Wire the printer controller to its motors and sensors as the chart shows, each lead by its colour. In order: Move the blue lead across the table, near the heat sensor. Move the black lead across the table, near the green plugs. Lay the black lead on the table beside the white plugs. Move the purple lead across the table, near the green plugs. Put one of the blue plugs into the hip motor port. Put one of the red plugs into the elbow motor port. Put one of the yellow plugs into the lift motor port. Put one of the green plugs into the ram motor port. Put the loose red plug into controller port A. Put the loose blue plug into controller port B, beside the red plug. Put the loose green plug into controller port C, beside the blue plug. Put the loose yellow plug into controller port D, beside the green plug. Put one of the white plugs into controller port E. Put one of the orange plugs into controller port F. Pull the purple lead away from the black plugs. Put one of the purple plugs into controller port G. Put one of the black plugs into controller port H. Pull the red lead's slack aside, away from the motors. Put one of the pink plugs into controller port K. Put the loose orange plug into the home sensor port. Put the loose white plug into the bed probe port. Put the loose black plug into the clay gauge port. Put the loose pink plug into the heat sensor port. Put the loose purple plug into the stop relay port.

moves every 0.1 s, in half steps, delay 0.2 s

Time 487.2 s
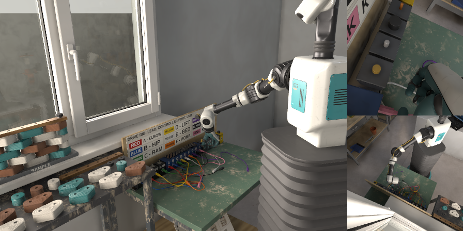C518 R547683646466594494581532549011t517529606i518565607m507543574r490540566l479539559e607586613

R605504460497544477500
R588504463498538482500
R565500473501528487500
R543498481501520490500
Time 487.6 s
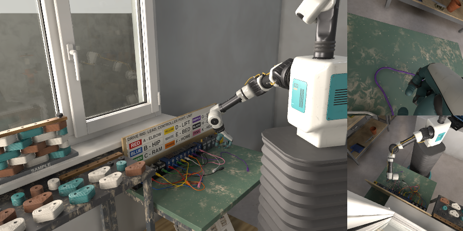C518 R570684638480598500596519521011t517529606i518565607m507543574r490540566l479539559e611579616

R522496488501512493500
R510496493
hold
R501496499500500500500
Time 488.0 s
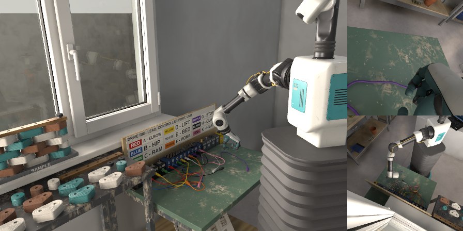C518 R578684635486599503599514509011t517529606i518565607m507543574r490540566l479539559e612578616

hold
hold
B501500501
B506504508
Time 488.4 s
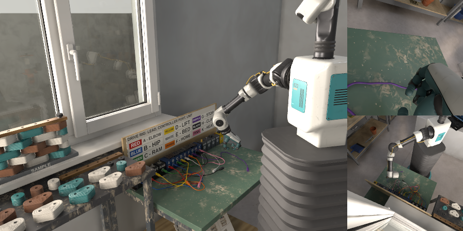C518 R578684635486599503599513509011t517529606i518565607m507543574r490540566l479539559e612578616

B516510520
B528517535
R492494491 B538524547
B543528554
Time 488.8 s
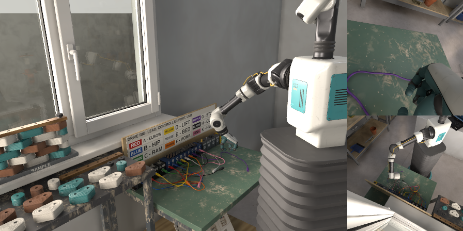C518 R566684629485599502598514514011t517529606i518565607m507543574r490540566l479539559e600578611

B545530557
B544529556
B539525550
B531520539
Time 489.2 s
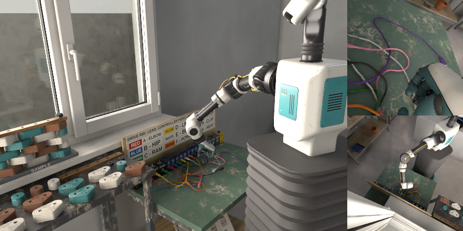C518 R528684602486599501595513529011t517529606i518565607m507543574r490540566l479539559e566578591

B520513526
B509505511
hold
hold
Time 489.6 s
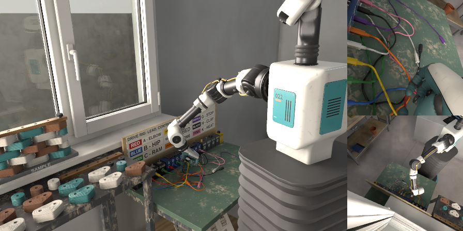C518 R511684587486599500592513537011t517529606i518565607m507543574r490540566l479539559e550578579

hold
hold
hold
hold
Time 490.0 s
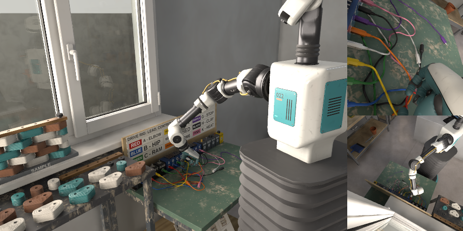C518 R512684588486599499592514537011t517529606i518565607m507543574r490540566l479539559e551578580

hold
hold
E497500
R501496497 E478500
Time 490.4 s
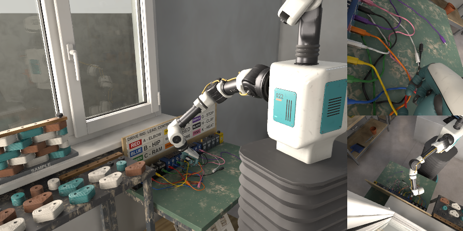C518 R512684588486599499592513537011t517529606i518565607m507543574r490540566l479539559e551578580

E448499
E417499
E401498
E407498
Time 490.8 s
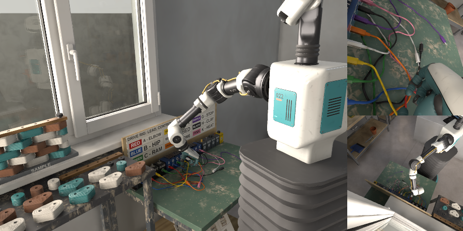C518 R512684588486599499592514537011t517529606i518565607m507543574r490540566l479539559e551578580

E434498
hold
hold
hold
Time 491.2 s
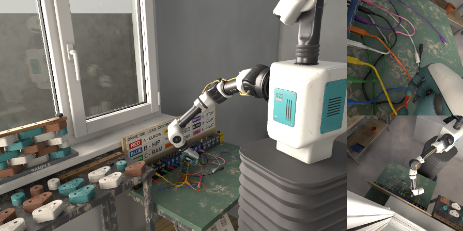C518 R512684588486599499592514537011t517529606i518565607m507543574r490540566l479539559e551578580

hold
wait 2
R499496490503504499500
R498498477504510498500
R497500456508518495500
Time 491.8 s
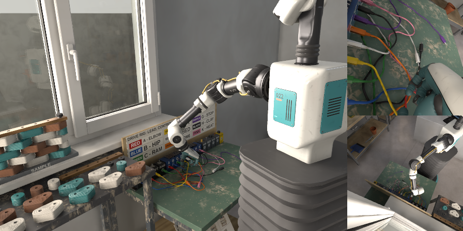C518 R512684588486599499592513537011t517529606i518565607m507543574r490540566l479539559e551579579

R493502435514528492500
R490506414522536490500
R487510403527540491500
R488516417527536491500
